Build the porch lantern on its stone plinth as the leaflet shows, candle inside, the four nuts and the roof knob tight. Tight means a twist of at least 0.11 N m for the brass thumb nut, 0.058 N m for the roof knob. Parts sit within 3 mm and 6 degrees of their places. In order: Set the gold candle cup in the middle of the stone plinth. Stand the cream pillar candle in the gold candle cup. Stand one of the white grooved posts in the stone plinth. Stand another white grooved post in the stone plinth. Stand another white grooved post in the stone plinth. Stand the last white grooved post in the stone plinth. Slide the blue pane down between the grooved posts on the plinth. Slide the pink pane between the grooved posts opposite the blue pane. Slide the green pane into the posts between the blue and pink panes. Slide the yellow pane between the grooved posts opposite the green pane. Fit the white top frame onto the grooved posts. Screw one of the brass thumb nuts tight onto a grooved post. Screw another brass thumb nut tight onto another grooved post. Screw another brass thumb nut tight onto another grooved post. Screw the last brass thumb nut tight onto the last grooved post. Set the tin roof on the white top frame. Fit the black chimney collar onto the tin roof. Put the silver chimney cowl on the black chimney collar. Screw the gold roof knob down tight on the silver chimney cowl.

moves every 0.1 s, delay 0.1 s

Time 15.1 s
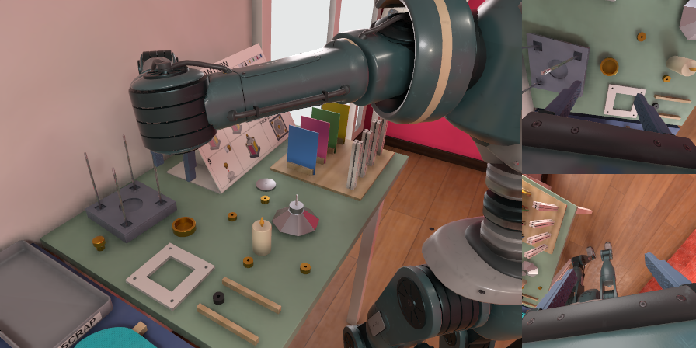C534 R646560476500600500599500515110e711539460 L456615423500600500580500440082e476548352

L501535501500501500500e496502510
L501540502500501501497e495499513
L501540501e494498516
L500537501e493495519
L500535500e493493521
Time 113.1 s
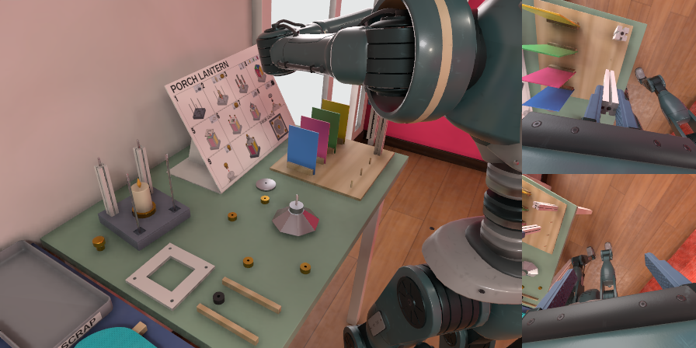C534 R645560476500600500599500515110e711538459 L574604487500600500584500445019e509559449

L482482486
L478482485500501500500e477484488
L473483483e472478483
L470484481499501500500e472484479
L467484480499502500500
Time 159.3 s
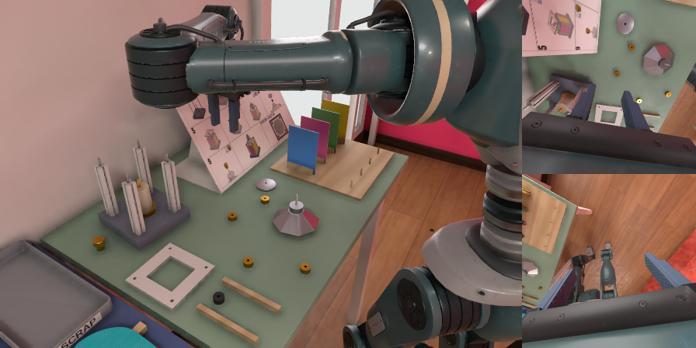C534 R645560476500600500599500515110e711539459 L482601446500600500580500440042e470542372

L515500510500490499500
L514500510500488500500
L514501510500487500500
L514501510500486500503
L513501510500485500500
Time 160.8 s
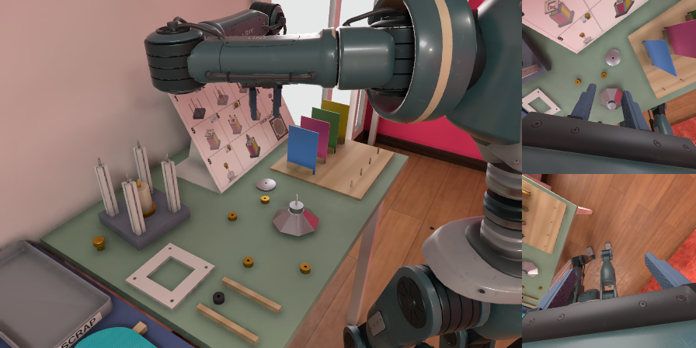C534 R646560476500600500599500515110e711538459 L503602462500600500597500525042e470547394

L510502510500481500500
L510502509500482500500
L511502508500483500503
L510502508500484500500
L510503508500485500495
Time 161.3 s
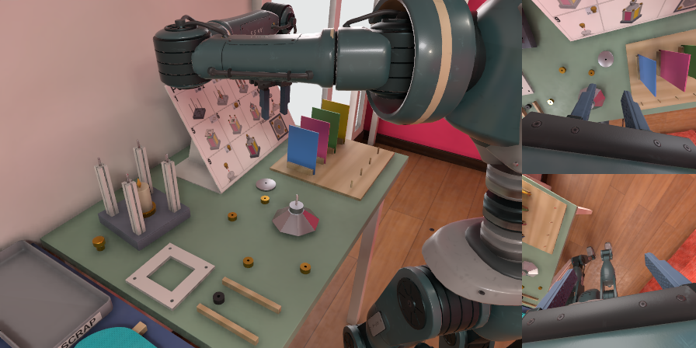C534 R645560476500600500599500515110e711538459 L509604467500600500583500556045e472548402

L509503507500486500500
L509503508500487500500
L509503508500488500500
L509503508500489500500
L509503509500491500500
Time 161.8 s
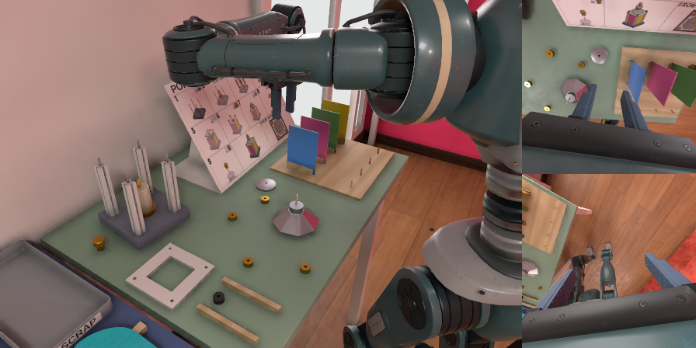C534 R645560476500600500599500515110e711538459 L514605472500600500565500576040e474549408

L509503509500493500500
L510503508500495500500
L510504507501497500500
L509505507
L509505507500499500500
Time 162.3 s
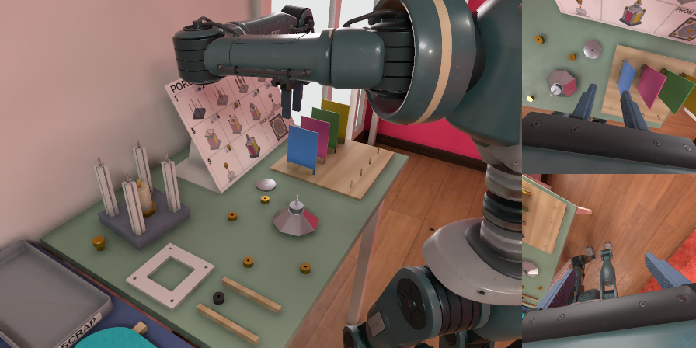C534 R646560476500600500599500515110e711538459 L520607476500600500555500584040e476551415

L508507508
L508510508
L508512508
L508513508
L508514507e506503509
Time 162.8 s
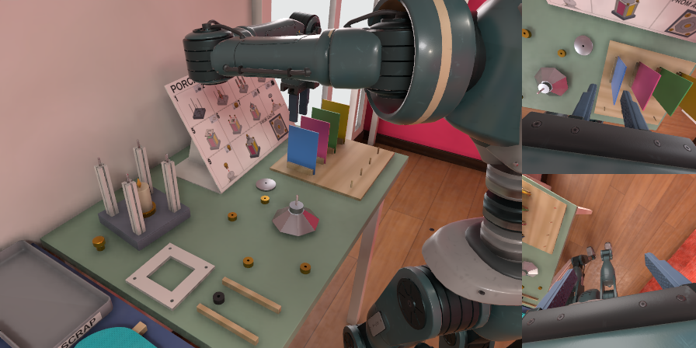C534 R645560476500600500599500515110e711538459 L524612481500600500554500584040e479554420

L508514506e505503508
L505511505e504503506
L504508503
L502503502
hold
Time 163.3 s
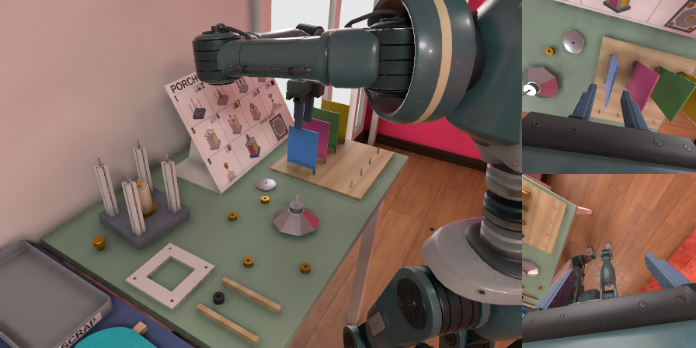C534 R646560476500600500599500515110e711538459 L528618484500600500554500584040e482555424

hold
hold
L500502499
L500505499
L500509499
L501510499
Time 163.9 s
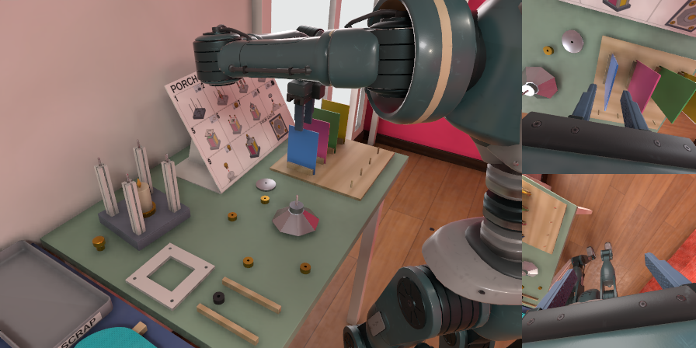C534 R646560476500600500599500515110e711538459 L528620483500600500554500584040e482556424

L501510499
L500509499500500500503
L500508500
L500508500500500500494
L500508500
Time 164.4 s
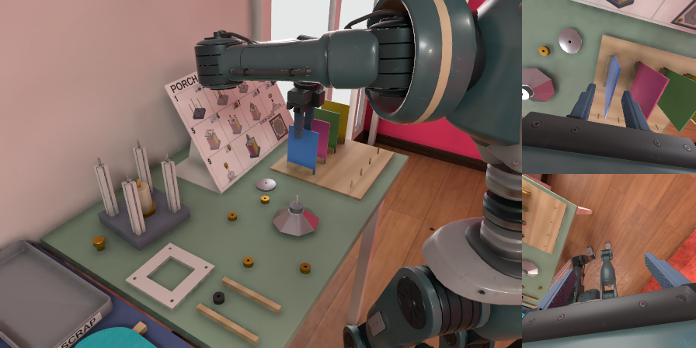C534 R646560476500600500599500515110e711538459 L528625483500600500554500584043e483558424

L500507500500500500488
L500506500
L499506500500500500494
L500506500
L500505500500500500497
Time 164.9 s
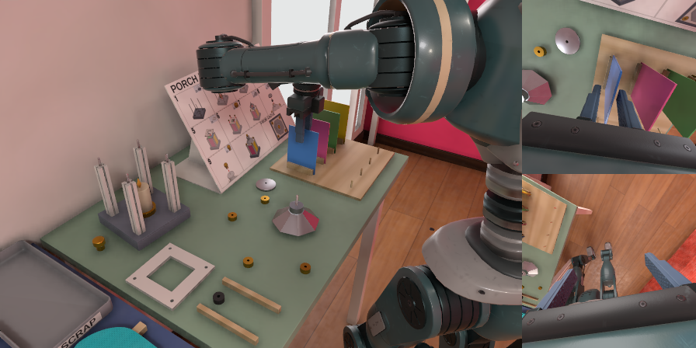C534 R646560476500600500599500515110e711538459 L528629483500600500554500584025e483560424

L500504500
L501502500
L501501500
hold
hold
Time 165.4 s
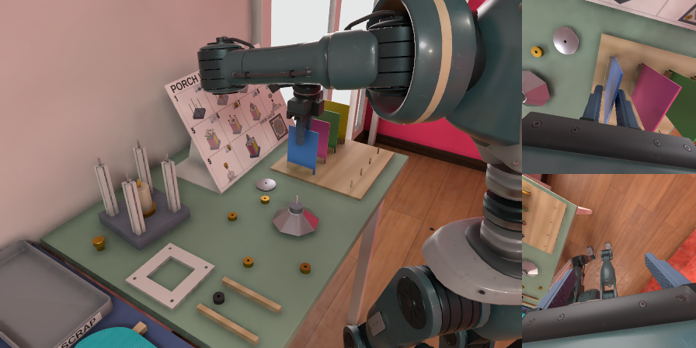C534 R646560476500600500599500515110e711538459 L528631483500600500554500584022e483560425

L500500500500500500478
hold
hold
hold
hold
hold
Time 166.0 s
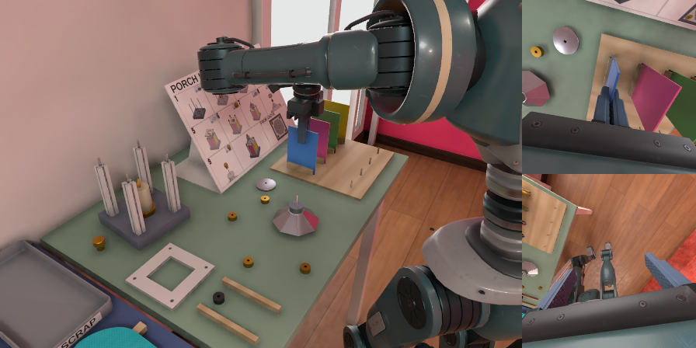C534 R646560476500600500599500515110e711538459 L528631483500600500554500584002e483560425

L500499500
L500498500
L500497500
L500496500
L500495500
L500495500
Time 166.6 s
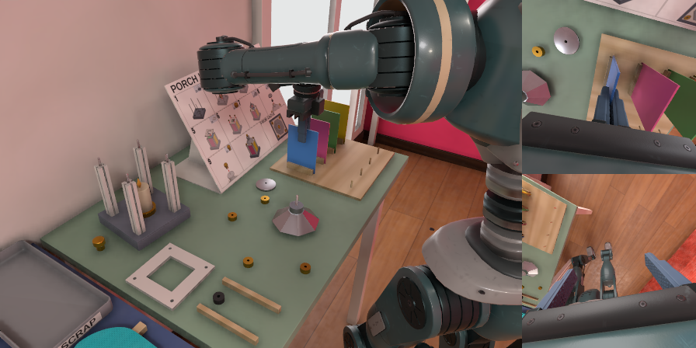C534 R646560476500600500599500515110e711538459 L528629483500600500554500584002e483560425

L500494500
L500493500
L499493501
L499492501
L500491500
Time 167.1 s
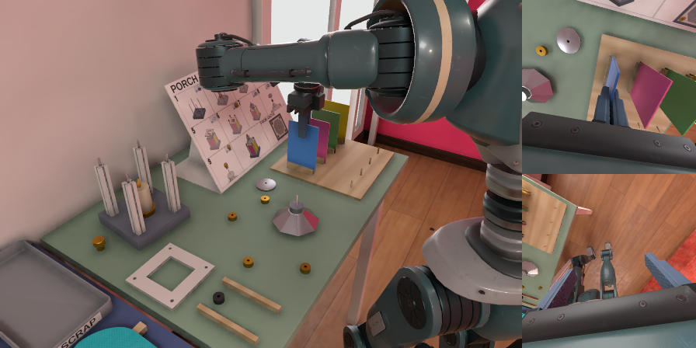C534 R646560476500600500599500515110e711538459 L528626483500600500554500584002e483559424

L500491499
L500493499
L500495500
L500497500
hold
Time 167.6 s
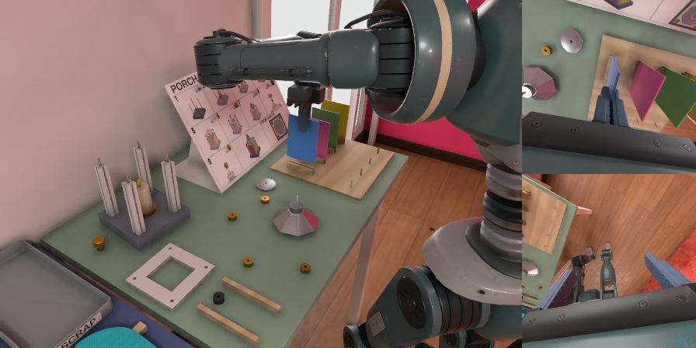C534 R645560476500600500599500515110e711538459 L528622483500600500554500584002e482557424

hold
L500494500
L500487500
L499481499
L499479498
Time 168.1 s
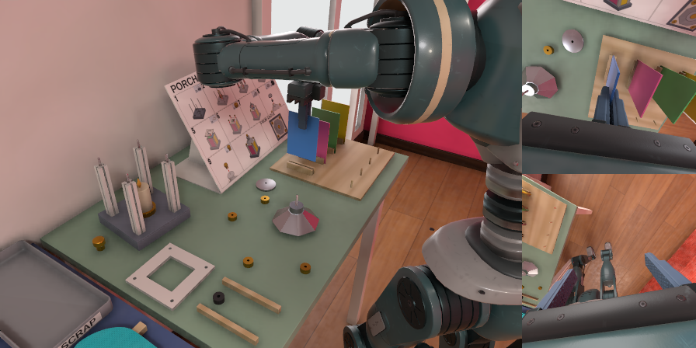C534 R645560476500600500599500515110e711538459 L528619483500600500554500584002e482556424

L499479498
L498480499
L497481497500502500500
L495482495500503500500
L493482493500505500500
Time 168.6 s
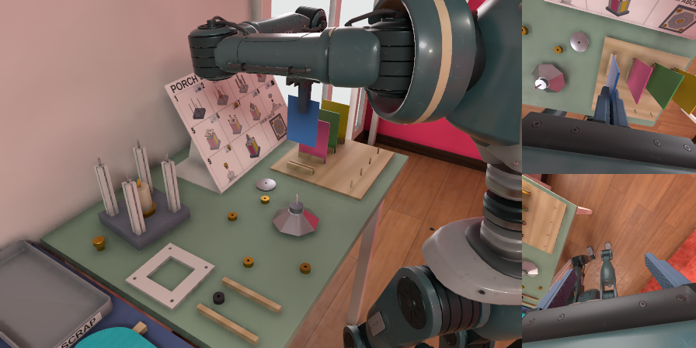C534 R646560476500600500599500515110e711538459 L527607482500600500555500583002e481552423

L491482492500508499500
L488483490500510500500
L486483488500511500500
L485482486500513500500
L483483484499514500500
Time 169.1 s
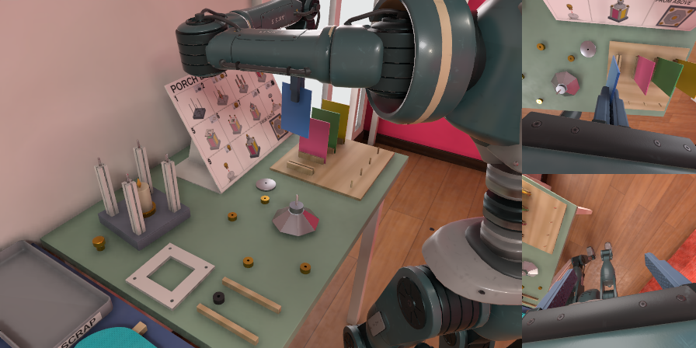C534 R646560476500600500599500515110e711538459 L521598477500600501568499574002e477548416

L481484483499516500500
L480484482500517500500
L479485481500517500500
L477486481500518500500
L476487482500519500500
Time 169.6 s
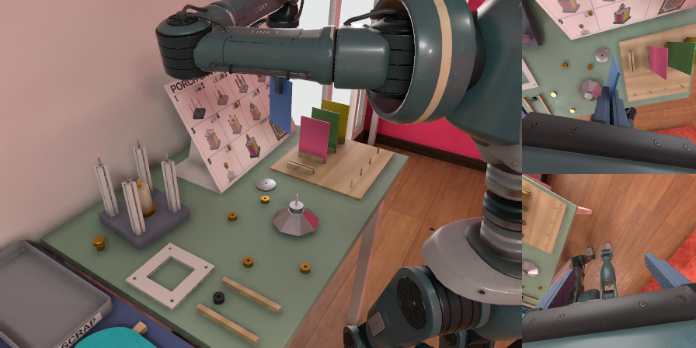C534 R646560476500600500599500515110e711538459 L511588467500600500587499550002e472545403

L476488482499519500500
L475490482499518501500
L475492482500518501500
L476493483500517500500
L476493484500516500500
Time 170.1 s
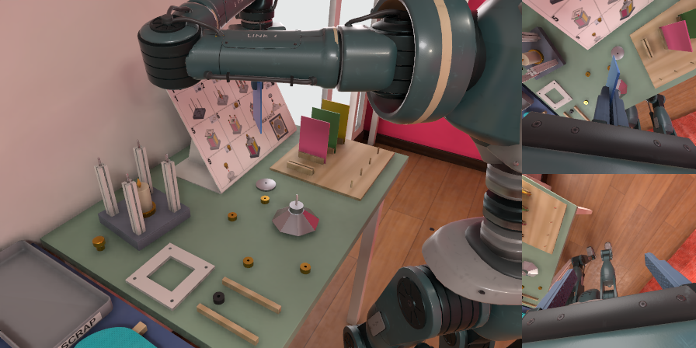C534 R646560476500600500599500515110e711538459 L497582457500600500599500516002e470543388

L477495485500515500500
L478496485500514500500
L478497486500513500500
L476498488500512500500
L473499488500512500500
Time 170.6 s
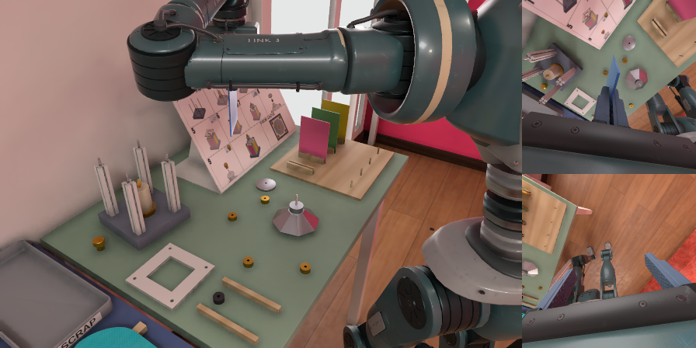C534 R646560476500600500599500515110e711538459 L484580448500600500599500487002e470541376

L471499488500512501500
L469499489500512501500
L468500491499512500500
L466500492499513500500
L464500493500512500500e500503497
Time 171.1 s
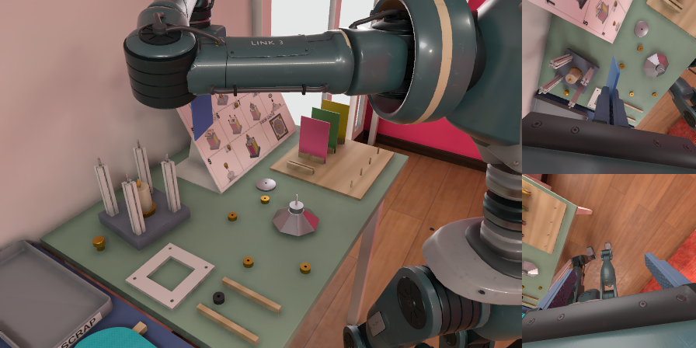C534 R646560476500600500599500515110e711538459 L468579442500600500594500465002e471541369

L463499493501511500500
L465499494500511501500
L466499495500510501500
L468500497500509500500
L469500498500508501500
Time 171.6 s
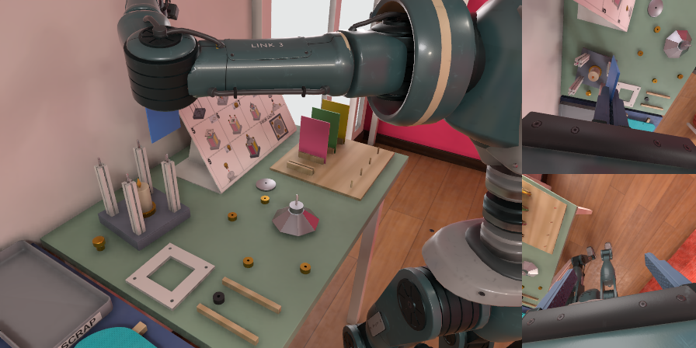C534 R646560476500600500599500515110e711539459 L448579438501600500584499446002e471541369

L471500499500506501500
L474499499500504501500
L478500500500503500500
L481501501
L483503502
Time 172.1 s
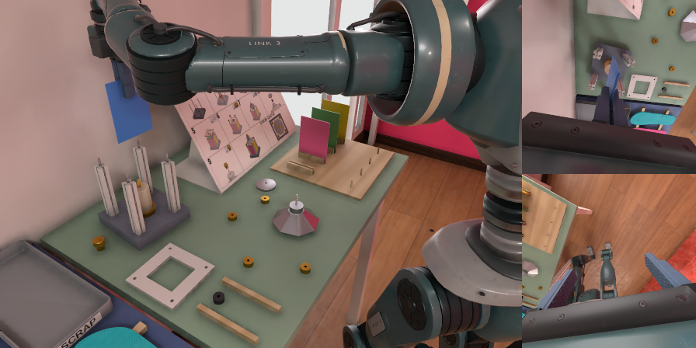C534 R645560476500600500599500515110e711539459 L432579438501600500578499437002e470542375

L483504503
L485506503e499498510
L487507502
L490506501
L494506501
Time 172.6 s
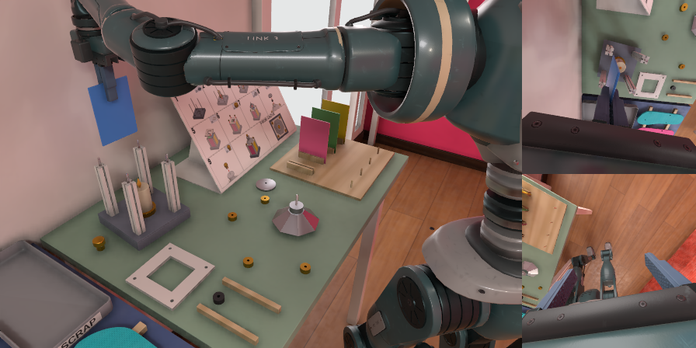C534 R645560476500600500599500515110e711538459 L424582439501600500578499437002e469542382

L497505501
L499504501
L500504501
L500504500
L500504500
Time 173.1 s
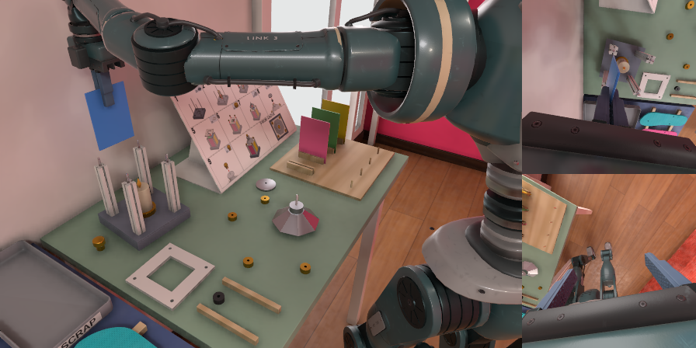C534 R646560476500600500599500515110e711538459 L422585439500600500578500437002e469542383

hold
L500501500
L500501500
hold
hold
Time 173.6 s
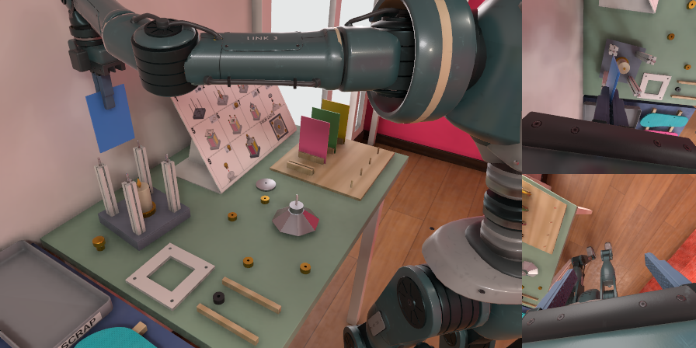C534 R646560476500600500599500515110e711538459 L422586440500600500578500437002e469542383

hold
L500501500
L501502500
L501504500
L500504500
L500504500
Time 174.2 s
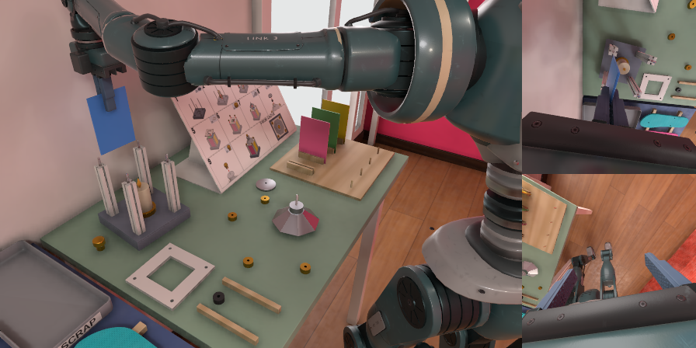C534 R646560476500600500599500515110e711538459 L422587439500600500578499437002e469542382

L500505501
L500505501
L500504500
L500504500
L500503500
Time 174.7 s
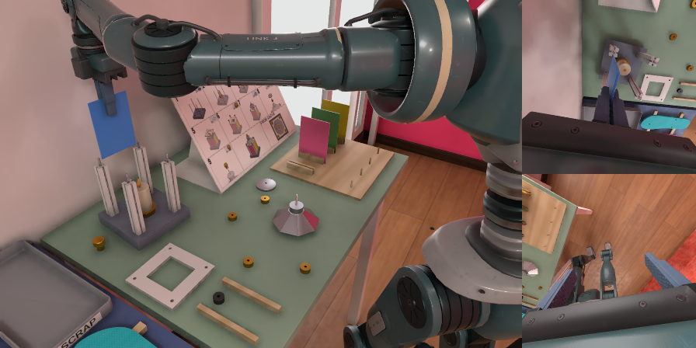C534 R645560476500600500599500515110e711538459 L422590440501600500578499437002e469543382

L500503500
L500502500
L500502500
hold
L500501500
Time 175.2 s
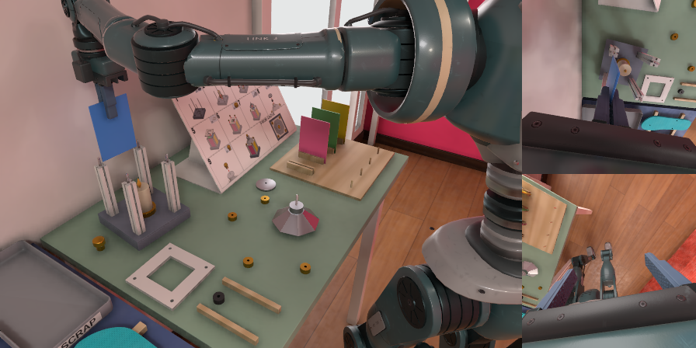C534 R646560476500600500599500515110e711538459 L422591440500600500578500437002e469543382

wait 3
L500500500
L500501500
hold
L500501500
L500501500
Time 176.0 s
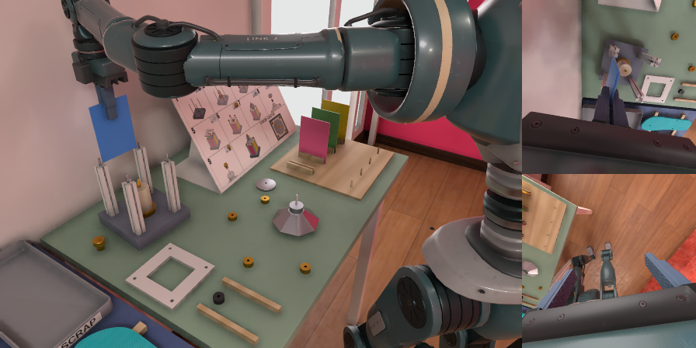C534 R645560476500600500599500515110e711538459 L422592440500600500578500437002e469543382

L500502499
hold
L500501500
L500501501
L500502501
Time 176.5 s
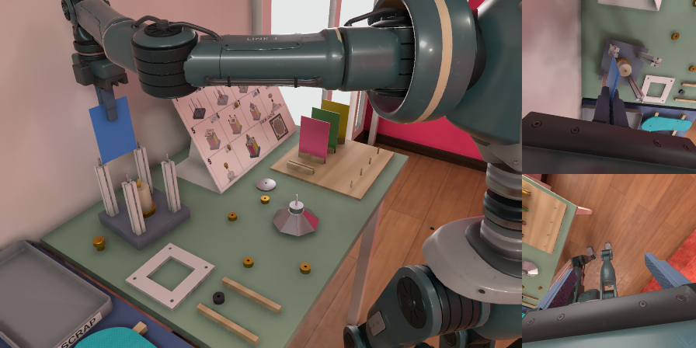C534 R645560476500600500599500515110e711538459 L422593439500600500578500437002e469543382

hold
L500501500
L500501499
L500501499
L500501500
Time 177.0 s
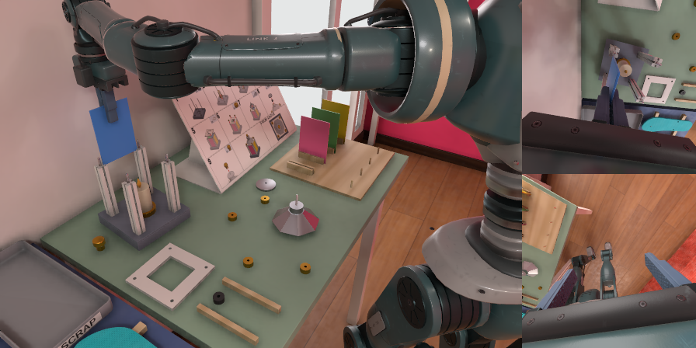C534 R646560476500600500599500515110e711538459 L422593439500600500578500437002e469543382

L500502500
hold
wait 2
L500501501
hold
L500503500
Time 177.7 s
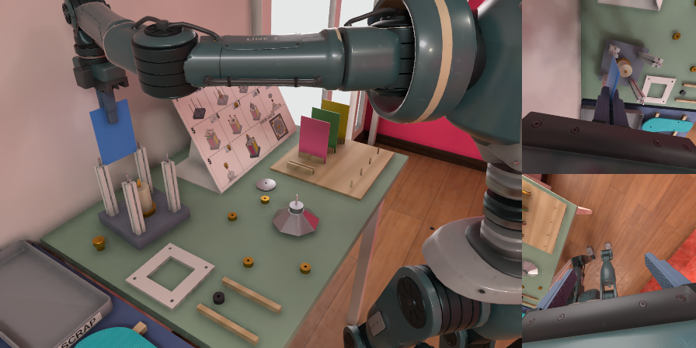C534 R646560476500600500599500515110e711538459 L422594440500600500578500437002e469543382

L500504500
L500504500
L500504500
L500504500
L500505500
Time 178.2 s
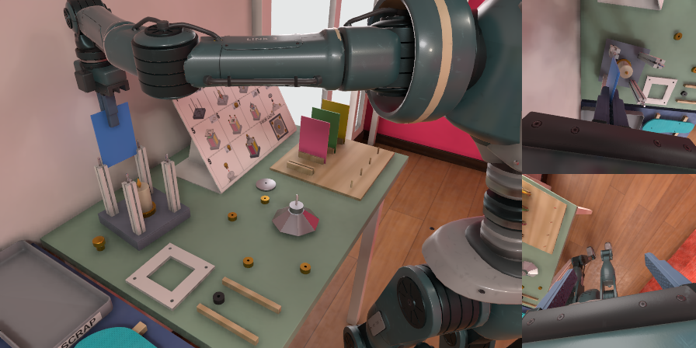C534 R645560476500600500599500515110e711538459 L422596440500600500578500437002e469543382

L500505500
L500504500
L500504500
L500505500
L500505500
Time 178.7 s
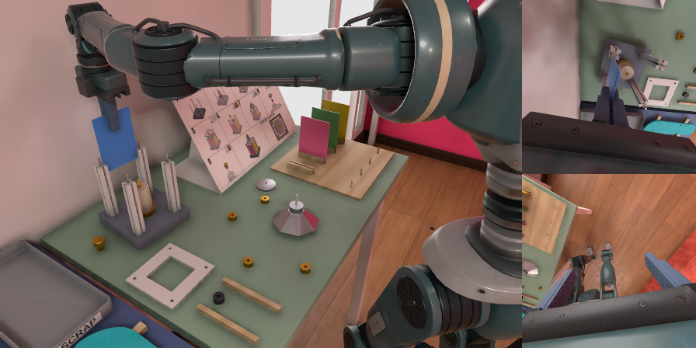C534 R646560476500600500599500515110e711538459 L422599440500600500578500437002e469544382

L500505500
L500505500
L500505500
L500504500
L500505500
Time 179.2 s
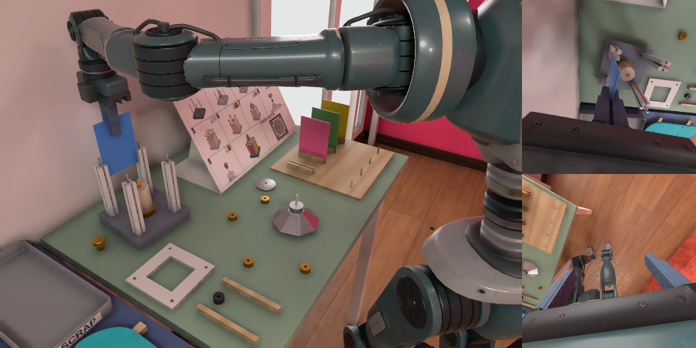C534 R645560476500600500599500515110e711538459 L422602440500600500578500437002e469544382

L500505500
L500505501
L500505501
L500506500
L500507499
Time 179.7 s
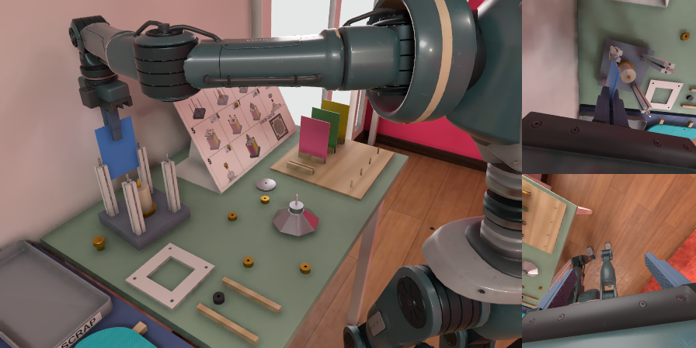C534 R646560476500600500599500515110e711538459 L422605440501600500578500437002e469545382

L500507499
L500506500
L500506500
L500507500
L500507500
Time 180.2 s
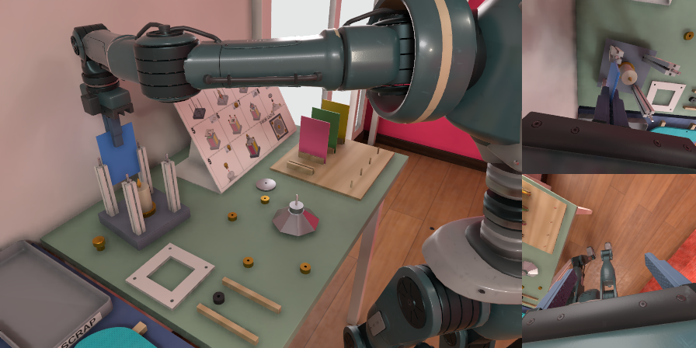C534 R646560476500600500599500515110e711538459 L422608440501600500578499437002e469545383

L500507500
L500507500
L500507500
L500507500
L501507500
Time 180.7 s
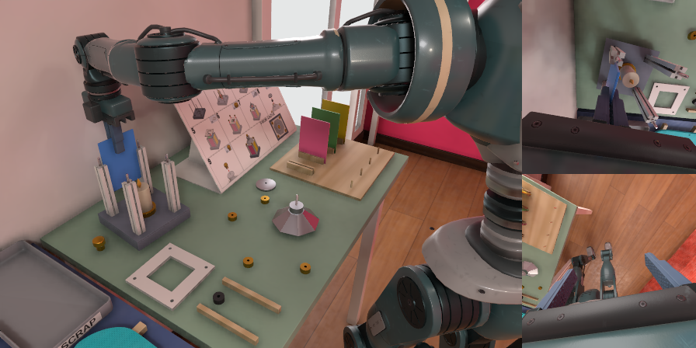C534 R645560476500600500599500515110e711538459 L422612440500600500578500437002e469546383

L501507500
L500507500
L500507500
L500507500
L500507500
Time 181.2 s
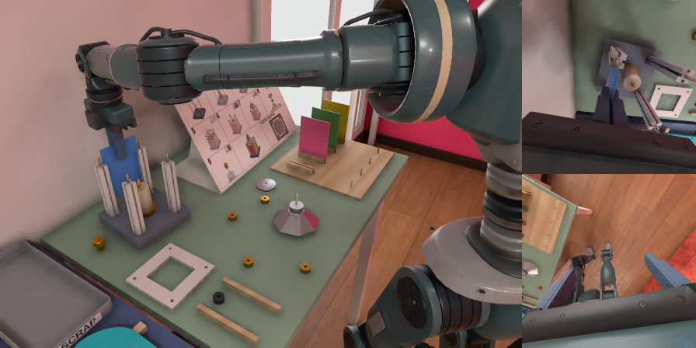C534 R645560476500600500599500515110e711538459 L422616440501600500577499437002e470547384

L500506500
L501505500
L501505500
L500505500
L499506500
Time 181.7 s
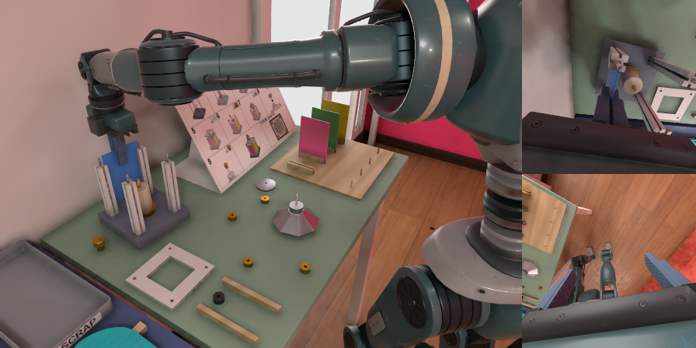C534 R645560476500600500599500515110e711538459 L422620440500600500578500437002e470547384

L499506500
L500505500
L500504500
L500504500
L500504500
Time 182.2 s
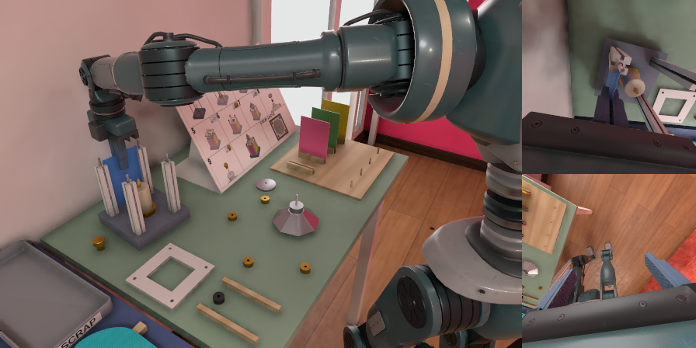C534 R646560476500600500599500515110e711538459 L422623440501600500578499437002e470548385

L500503500
L500503500
L500503500
L500503500
L500502500
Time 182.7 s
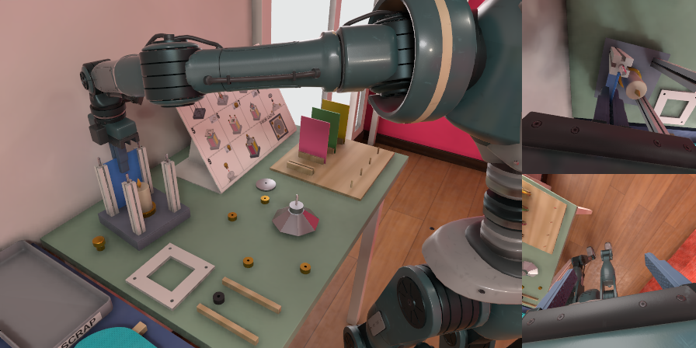C534 R646560476500600500599500515110e711538459 L422625440500600500578500437002e470549386

L500501500
L500501500
L500502500
hold
hold
L500502500500500500520
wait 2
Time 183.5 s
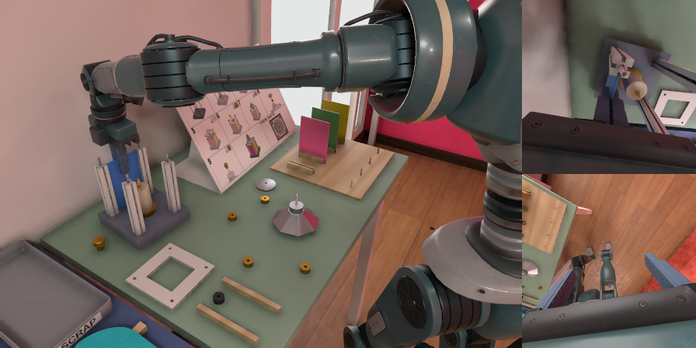C534 R646560476500600500599500515110e711538459 L422625440500600500578500437003e470549386

hold
hold
hold
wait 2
L500498500
L500496500
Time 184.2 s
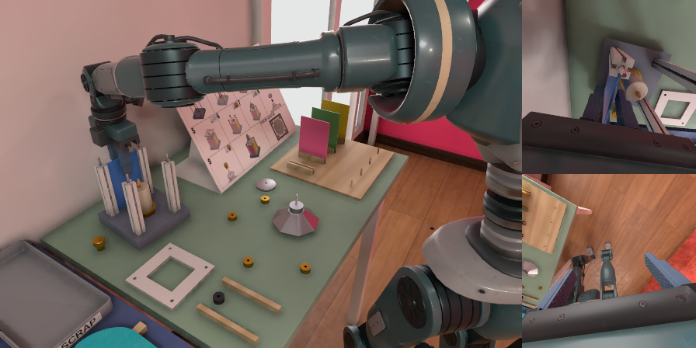C534 R646560476500600500599500515110e711538459 L422626440500600500578500437022e470549386

L500494500
L500492500
L500490500
L500490500
L500488500
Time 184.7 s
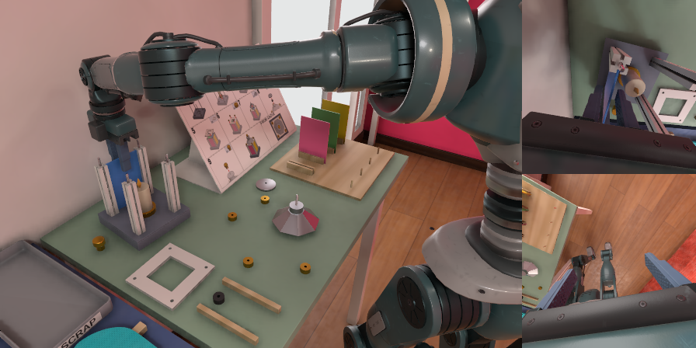C534 R646560476500600500599500515110e711538459 L422622440500600500578500437022e470548385

L500487500500500500505
L500486500
L500484500500500500505
L500482499
L500482498
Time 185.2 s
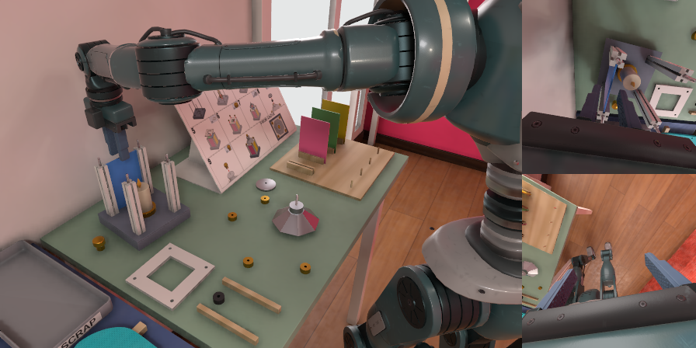C534 R645560476500600500599500515110e711538459 L422614440500600500578500437028e469546383

L500484499
L500488500
L500494500500500500505
hold
hold
